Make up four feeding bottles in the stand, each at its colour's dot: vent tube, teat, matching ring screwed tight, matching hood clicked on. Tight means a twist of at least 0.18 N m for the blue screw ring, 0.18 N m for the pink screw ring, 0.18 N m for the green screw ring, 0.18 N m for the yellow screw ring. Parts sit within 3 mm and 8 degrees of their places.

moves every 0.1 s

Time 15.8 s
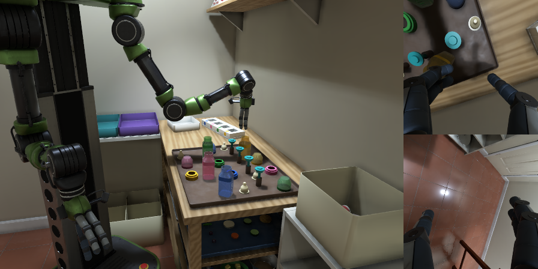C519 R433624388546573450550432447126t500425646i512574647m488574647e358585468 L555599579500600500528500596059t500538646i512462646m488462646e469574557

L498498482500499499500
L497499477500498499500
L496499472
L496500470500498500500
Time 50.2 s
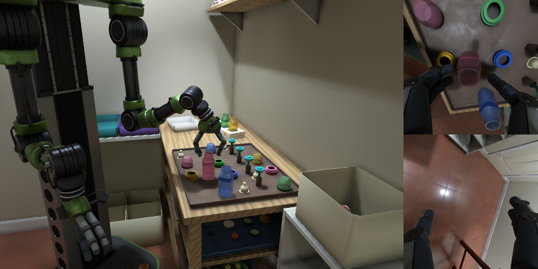C519 R433624388546573450550432446126t500425646i512574647m488574647e358585468 L509608508500600500600500494058t500538645i512463647m488463647e425586554

hold
hold
hold
L499499500500500501500t500496501i500504500m500504500
Lt500495501i500505500m500505500
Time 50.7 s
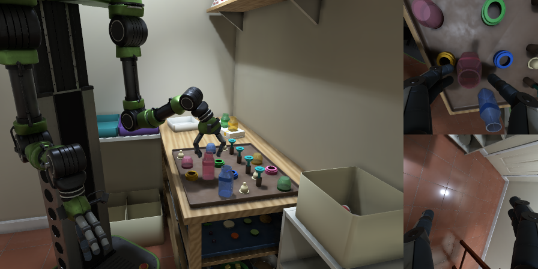C519 R433624388546573450550432446126t500425646i512574647m488574647e358585468 L508609508500600500600500494057t500538645i512463647m488463647e424586554

Lt500495500i500505500m500505500
Lt500495500i500505500m500505500
Lt500495500i500506500m500505500
Lt500495500i500506500m500505500
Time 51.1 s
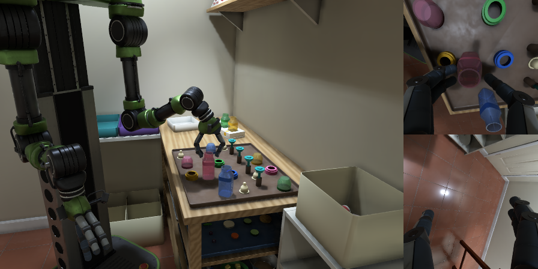C519 R433624388546573450550432446126t500425646i512574647m488574647e358585468 L508609508499600500600501494045t500531646i512469647m488469647e425586554

Lt500495500i500506500m500505500
Lt500495500i500506500m500505500
Lt500495500i500506500m500505500
Lt500495500i500506500m500505500
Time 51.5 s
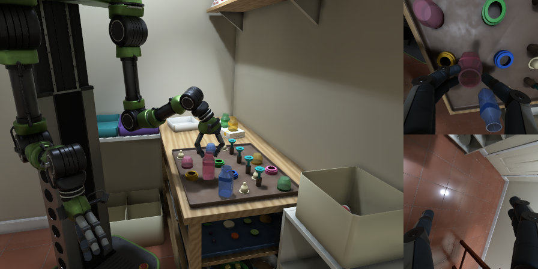C519 R433624388546573450550432446126t500425646i512574647m488574647e358585468 L508609508499600500600501494033t500526646i512476647m488474647e425586554

Lt500499500i500501500m500505500
Lt500498499i500502499m500501499
Lt500492498i500506498m500504499
Lt500486495i500511496m500508497
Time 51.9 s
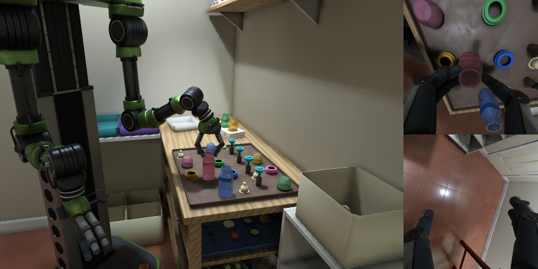C519 R433624388546573450550432446126t500425646i512574647m488574647e358585468 L508609508499600500600501494032t500525646i512476647m488476647e425586554

Lt500483494i500513496m500512497
Lt500485495
Li500514496
Lm500512496
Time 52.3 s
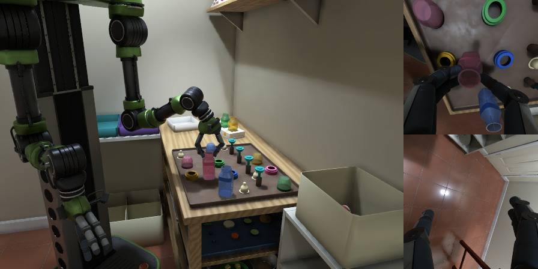C519 R433624388546573450550432446126t500425646i512574647m488574647e358585468 L508609508499600500600501494029t500523645i512477647m488476647e425586554

hold
hold
L499490501
L499479501
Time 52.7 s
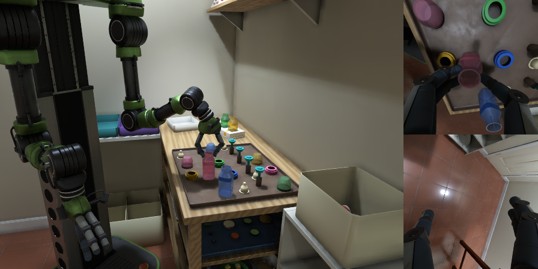C519 R433624388546573450550432446126t500425646i512574647m488574647e358585468 L508608508499600500600501494029t500523645i512477647m488477646e425586554

L499463505499498499500
L499455511500496500500
L499460526500491500500
L499473542500485500500
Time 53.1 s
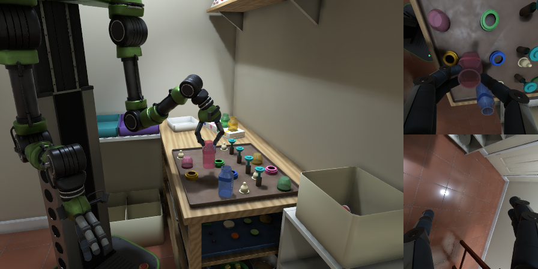C519 R433624388546573450550432446126t500425646i512574647m488574647e358585468 L508596512500600500600500498029t500523645i512477647m488477646e429586551

L498486552500480500500
L497494555500478500500
L496497555501478500500
L496499554501478500500
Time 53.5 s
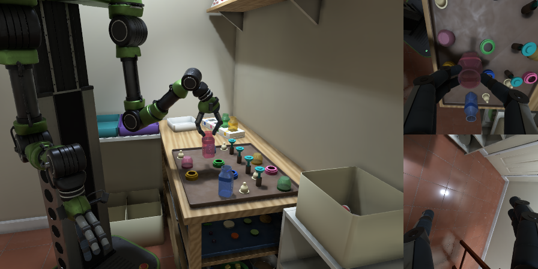C519 R433624388546573450550432446126t500425646i512574647m488574647e358585468 L508592529500600499598500521029t500523645i512477647m488477646e426586554

L497499552501477500500
L497499551501477500500
L498499552501477500500
L497500553501478500500
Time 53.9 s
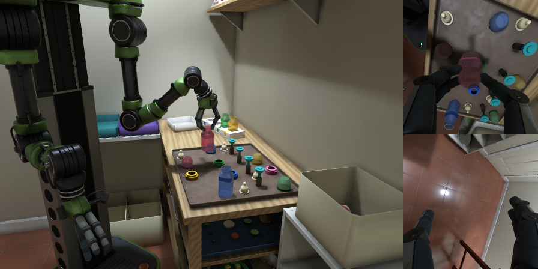C519 R433624388546573450550432446126t500425646i512574647m488574647e358585468 L507592546500600499589500546029t500523645i512477647m488477646e423586555

L497500553500478500500
L497500553500478500500
L497500553501477500500
L498501553501477500500
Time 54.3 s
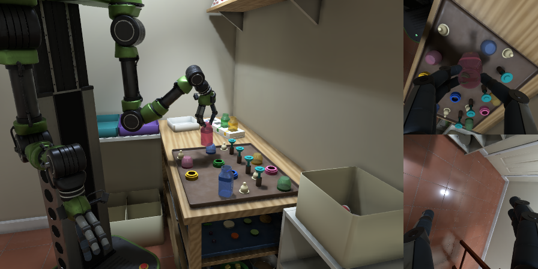C519 R433624388546573450550432446126t500425646i512574647m488574647e358585468 L507592564500600499574501567029t500523645i512477647m488477646e423586554

L498500553501477500500
L498499554501478500500
L498499554501478500500
L498499555501478500500
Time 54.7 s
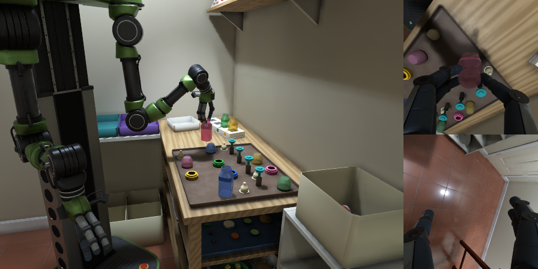C519 R433624388546573450550432446126t500425646i512574647m488574647e358585468 L507593579500600499557501582029t500523645i512478647m488477646e427586555

L498499556501477500500
L498500558501477500500
L498500561501477500500
L497500563501478500500
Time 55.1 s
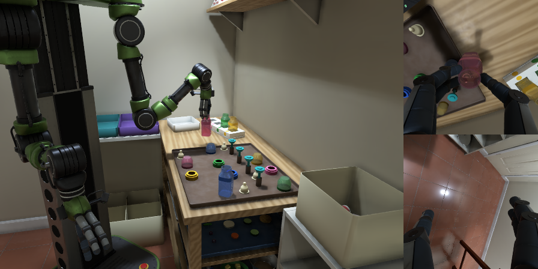C519 R433624388546573450550432446126t500425646i512574647m488574647e358585468 L507593598500600499533501594028t500523645i512478647m488477646e435585558

L496500565501478500500
L496500566501479500500
L496500567501479500500
L496500567500480500500
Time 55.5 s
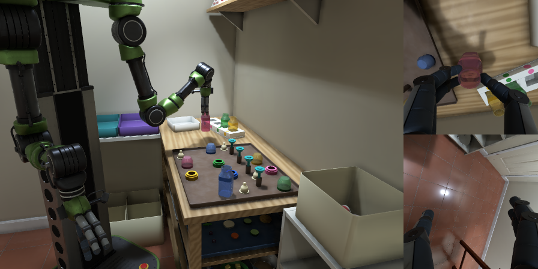C519 R433624388546573450550432447126t500425646i512574647m488574647e358585468 L506593623500600499506501600028t500523645i512478647m488477646e443583566

L499500566500481500500
L502500566501482500500
L507499565501484500500
L512499564501486500500
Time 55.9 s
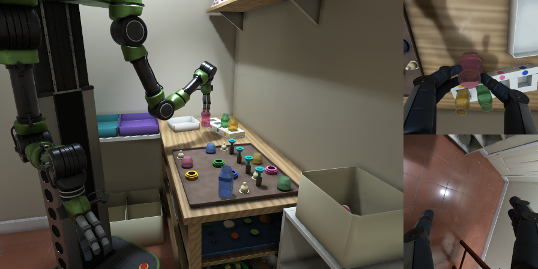C519 R433624388546573450550432447126t500425646i512574647m488574647e358585468 L507594645500600499484501599028t500523645i512478647m488477646e452578578

L519499562501488500500
L526499560501489500500
L533500556501491500500
L536500553501492499500
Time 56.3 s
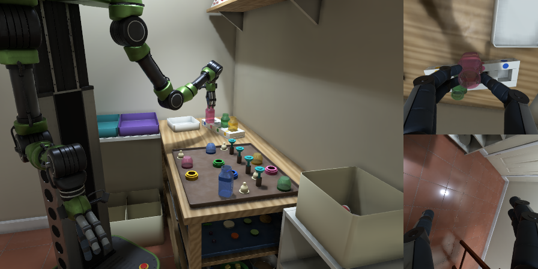C519 R433624388546573450550432447126t500425646i512574647m488574647e358585468 L515594665500600499471501596028t500523645i512478647m488477646e463568592

L536501547501494499500
L532503540501495499500
L523508527
L514512516501498499500
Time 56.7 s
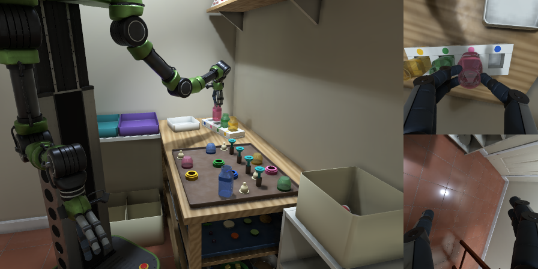C519 R433624388546573450550432447126t500425646i512574647m488574647e358585468 L526596680500600499465501594028t500523645i512478647m488477646e473556603

L506510506
hold
L500501500
hold
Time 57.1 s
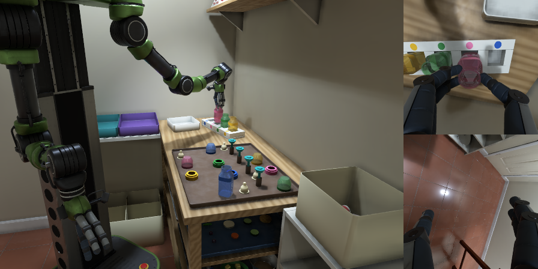C519 R433624388546573450550432447126t500425646i512574647m488574647e358585468 L528598681500600499464501593028t500523645i512478647m488477646e474554604

hold
hold
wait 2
L498498498
hold
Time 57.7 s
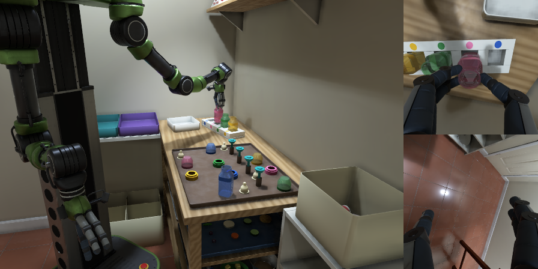C519 R433624388546573450550432447126t500425646i512574647m488574647e358585468 L528599681501600500464501593028t500523645i512478647m488477646e474554604

hold
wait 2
L499499500499501500500
L499500499
L498500499498502500500
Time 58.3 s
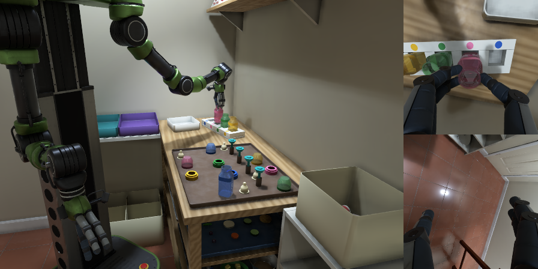C519 R433624388546573450550432447126t500425646i512574647m488574647e358585468 L528599681501600499465501594028t500523645i512478647m488477646e474554604

L498501499498502500500
L498502499
L498502500
L498503500
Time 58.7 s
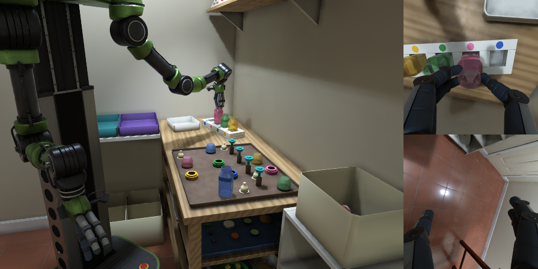C519 R433624388546573450550432447126t500425646i512574647m488574647e358585468 L528600681500600497466503594028t500523645i512478647m488477646e473554605

L498503500
L498504500
L498505499
L498506499
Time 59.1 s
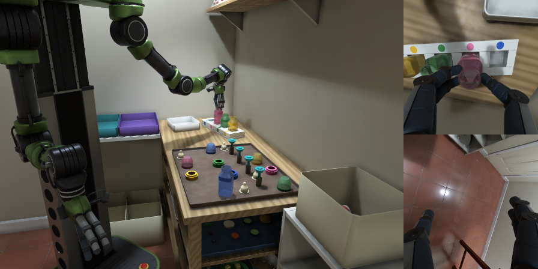C519 R433624388546573450550432447126t500425646i512574647m488574647e358585468 L528601681500600497466503594028t500523645i512478647m488477646e473554605

L499506499
L499506499
L499506500
L499507500
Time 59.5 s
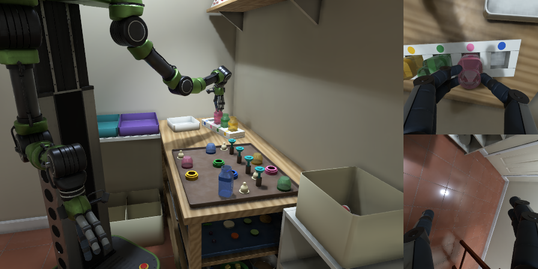C519 R433624388546573450550432447126t500425646i512574647m488574647e358585468 L528604681500600497466503594028t500523645i512478647m488477646e473555604

L499507500
L499507499
L499506499
L499505500
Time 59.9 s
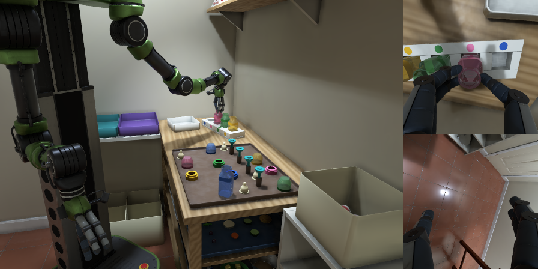C519 R433624388546573450550432447126t500425646i512574647m488574647e358585468 L528606681500600497466503594028t500523645i512478647m488477646e473555604

L498504500
L498503500
L498502499
L498501499
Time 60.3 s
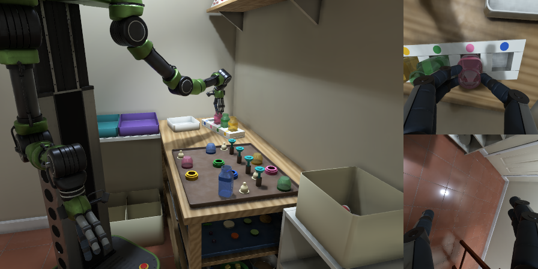C519 R433624388546573450550432447126t500425646i512574647m488574647e358585468 L528608681500600497466503594028t500523645i512478647m488477646e473555604

L498501499
hold
L498502500
L498499500t500487496m500512496
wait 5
Lt500492498i500508498m500507498
Lt500499500i500501500m500501500
Lt500501500i500499500m500499500
Lt500502500i500497500m500498500
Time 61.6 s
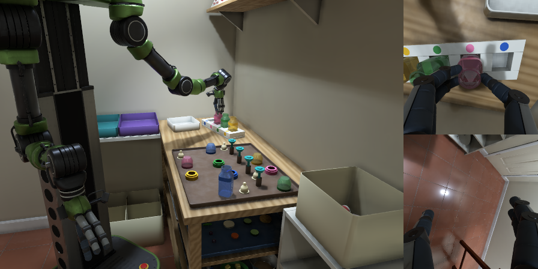C519 R433624388546573450550432447126t500425646i512574647m488574647e358585468 L528608681500600497466503594032t500525645i512476647m488475646e473555604

Lt500503500i500497500m500497500
Lt500506500i500493500m500494500
Lt500512500i500489500m500488500
Lt500510500m500490500
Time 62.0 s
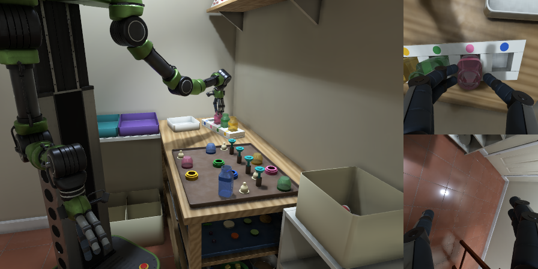C519 R433624388546573450550432447126t500425646i512574647m488574647e358585468 L527608681500600497466503594043t500530645i512470647m488470646e473555604

Lm500495500
hold
L499495499
L499485499
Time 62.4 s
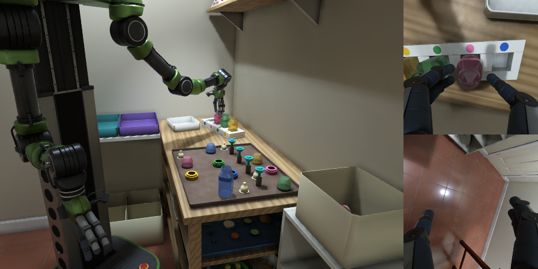C519 R433624388546573450550432447126t500425646i512574647m488574647e358585468 L527608681500600497466503594055t500537645i512464647m488465646e473555604

L499474496500501500500
L499463490
L499463477500503500500
L498474459500504500500
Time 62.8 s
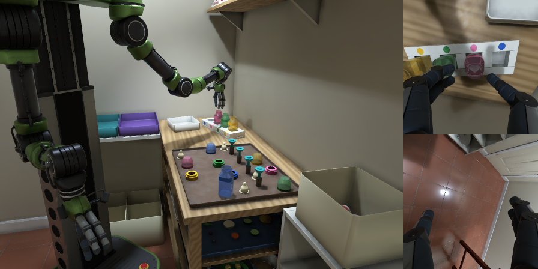C519 R433624388546573450550432447126t500425646i512574647m488574647e358585468 L528598678500600497468503595055t500537645i512464647m488465646e473556603

L498487443500506500500
L497497435500507500500
L498500433500508500500
L497501432500509500500
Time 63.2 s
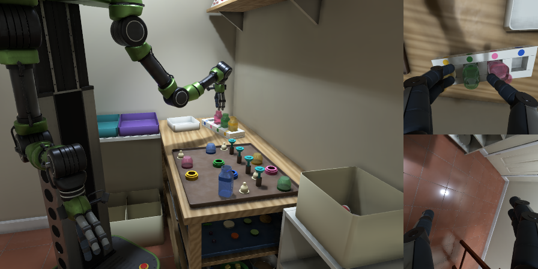C519 R433624388546573450550432446126t500425646i512574647m488574647e358585468 L527595655501600498476502597055t500537645i512464647m488465646e468567590

L497501432500510500500
L497501431499510500500
L497500431499511500500
L498500431499511500500
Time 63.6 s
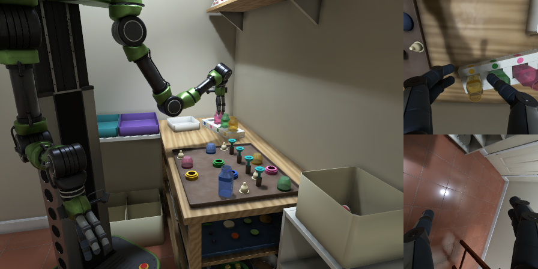C519 R433624388546573450550432447126t500425646i512574647m488574647e358585468 L526595633501600498488502599055t500537645i512464647m488465646e462575578

L498500431500512500500
L498500432500513500500
L497500432500513500500
L497499432499514500500
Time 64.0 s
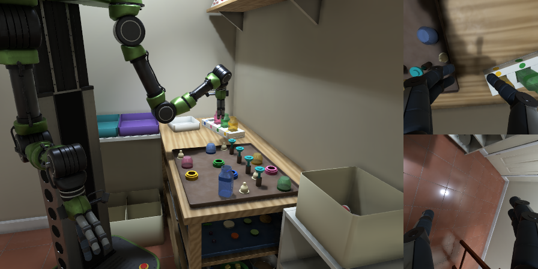C519 R433624388546573450550432447126t500425646i512574647m488574647e358585468 L526596613500600499501501600055t500537645i512464647m488465646e455580567

L497499431499514500500
L497499430499515500500
L498500431500516500500
L498500432500517500500
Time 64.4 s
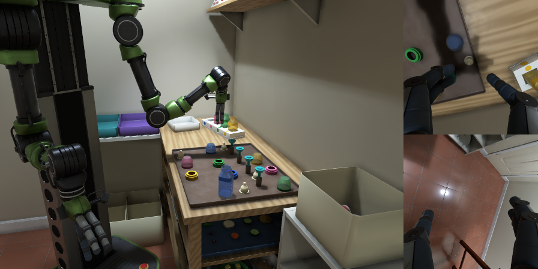C519 R433624388546573450550432446126t500425646i512574647m488574647e358585468 L525596587500600499520501598055t500537645i512464647m488465646e448582559

L499499433500517500500
L499499433499517500500
L499499432499518500500
L497499432499518500500
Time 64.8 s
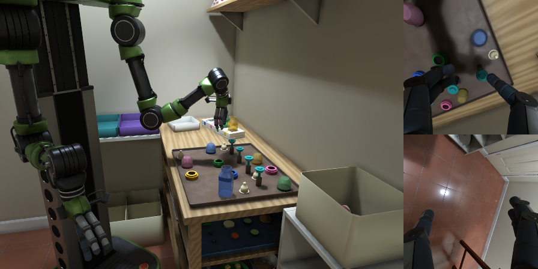C519 R433624388546573450550432446126t500425646i512574647m488574647e358585468 L525596564500600500540500592055t500537645i512464647m488465646e444584554

L497499432499518500500
L497499433499518500500
L497499433499519500500
L497500434499519500500
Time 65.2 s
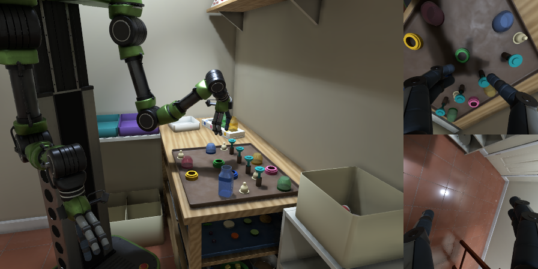C519 R433624388546573450550432446126t500425646i512574647m488574647e358585468 L524595544500600500556500583055t500537645i512464647m488465646e443584549

L497499434499518500500
L498499433499517500500
L498499432500517500500
L497499431500517500500
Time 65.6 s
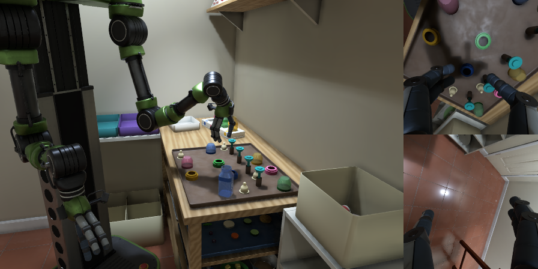C519 R433624388546573450550432446126t500425646i512574647m488574647e358585468 L524595522500600500571500570055t500537645i512464647m488465646e445583544

L497499431500516500500
L496499431499516500500
L497499432499515500500
L498499433499514499500
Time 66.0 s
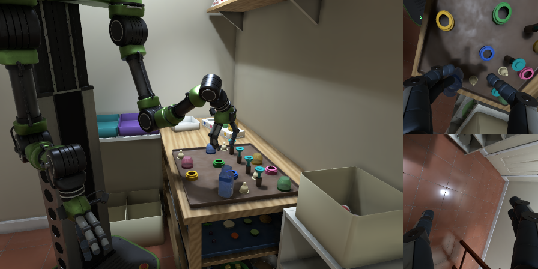C519 R433624388546573450550432446126t500425646i512574647m488574647e358585468 L523595496500600501584500554055t500537645i512464647m488465646e448581535

L498500436499513499500
L499504443499511500500
L499509454499509500500
L499515470
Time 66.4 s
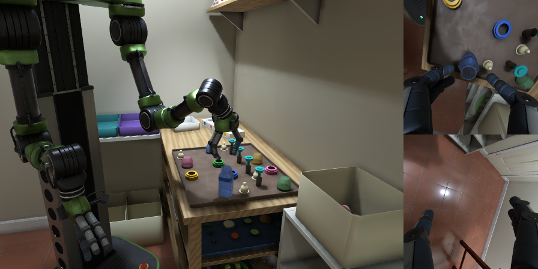C519 R433624388546573450550432446126t500425646i512574647m488574647e358585468 L522597477500600501590500543055t500537645i512464647m488465646e452577526

L499517485499503500500
L499512495
L499506499
hold
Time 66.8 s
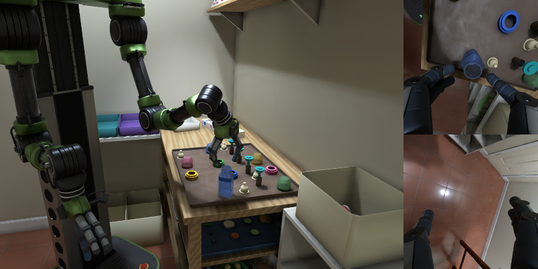C519 R433624388546573450550432446126t500425646i512574647m488574647e358585468 L522601475500600500591500541055t500537645i512464647m488465646e451577526

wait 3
L500500502
hold
L500500502
hold
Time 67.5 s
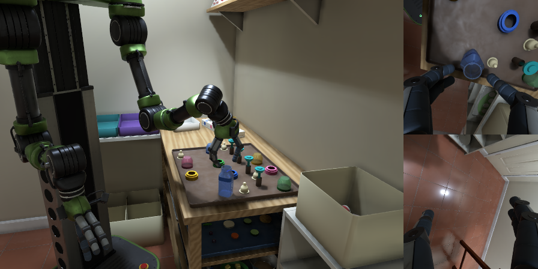C519 R433624388546573450550432446126t500425646i512574647m488574647e358585468 L522602475500600500591500541055t500537645i512464647m488465646e451577526

hold
L500502502
L501505502
L502509503
L503513503
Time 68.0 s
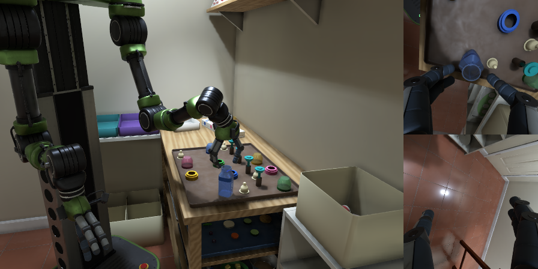C519 R433624388546573450550432446126t500425646i512574647m488574647e358585468 L523604475500600500591500541055t500537645i512464647m488465646e451577526

L502514503
L501514502
L500511501
L500509501
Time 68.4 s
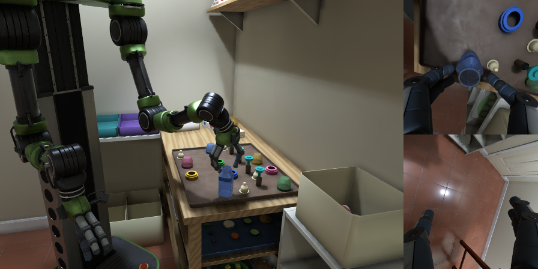C519 R433624388546573450550432446126t500425646i512574647m488574647e358585468 L524608476500600500591500541055t500537645i512464647m488465646e450578527

hold
hold
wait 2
Lt500495500i500505500m500505500
hold
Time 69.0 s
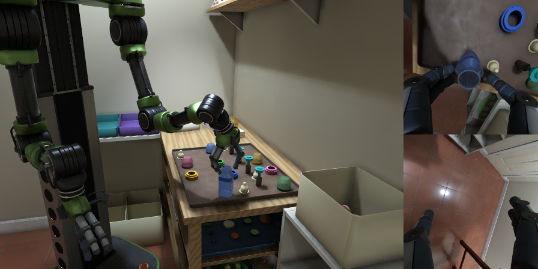C519 R433624388546573450550432446126t500425646i512574647m488574647e358585468 L524609476500600500591500541054t500536645i512465647m488465646e450578528

Li500505500
Lt500495500i500505500m500505500
Lt500495500i500506500m500505500
Li500506500
